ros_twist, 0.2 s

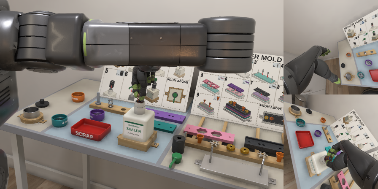R 356 -408 173, 0 0 -100, 94 34 0, 14, tips 15 30 124, 24 59 125, 6 59 126, -10 40 62, -21 40 56. L 497 -81 472, 0 0 -100, -100 0 0, 96, tips 15 12 123, 21 -106 124, 4 -106 125, -13 -107 122, -28 -104 102. Camera -523 -413 516, 93 0 -36, 2 -100 5

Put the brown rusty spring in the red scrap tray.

right_twist: {linear: {x: 0.000, y: 0.000, z: 0.002}, angular: {x: 0.00, y: 0.00, z: 0.00}}
right_gripper: {position: 0.000}
right_thumb: {thumb_x: 0.000, thumb_y: 0.000, thumb_z: 0.000}
right_index: {index_x: 0.000, index_y: 0.000, index_z: 0.000}
right_middle: {middle_x: 0.000, middle_y: 0.000, middle_z: 0.000}
right_ring: {ring_x: 0.000, ring_y: 0.000, ring_z: -0.009}
right_little: {little_x: -0.001, little_y: 0.003, little_z: -0.006}
left_twist: {linear: {x: 0.000, y: 0.000, z: 0.000}, angular: {x: 0.00, y: 0.00, z: 0.00}}
left_gripper: {position: 0.096}
left_thumb: {thumb_x: 0.000, thumb_y: 0.000, thumb_z: 0.000}
left_index: {index_x: 0.000, index_y: 0.000, index_z: 0.000}
left_middle: {middle_x: 0.000, middle_y: 0.000, middle_z: 0.000}
left_ring: {ring_x: 0.000, ring_y: 0.000, ring_z: 0.000}
left_little: {little_x: 0.000, little_y: 0.000, little_z: 0.000}
